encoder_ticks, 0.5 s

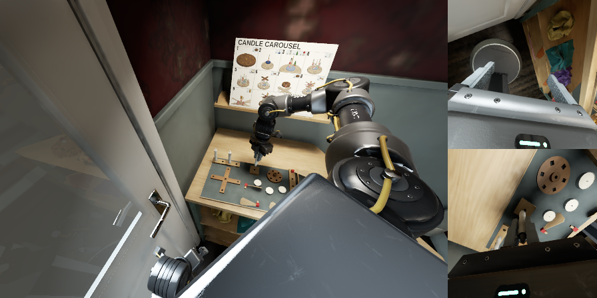R joints 83 69 -108 98 -65 -6 34, 425 -515 123, 0 0 -100, -99 10 0, 14. L joints -5 5 -55 122 0 -100 60, 252 -19 60, 13 -22 -97, 7 -97 23, 110. Torso joints 903. Base. Head -38 47. Camera 112 -51 749, 54 -42 -73, -62 -79 0
2989,2829,814,3158,1307,1981,2435,14,1992,2104,1424,3433,2046,911,2732,110,903,0,0,2048,1615,2578

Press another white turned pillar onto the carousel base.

2965,3038,820,3247,1325,1963,2306,0,1992,2104,1424,3433,2046,911,2733,110,903,0,0,2048,1615,2579
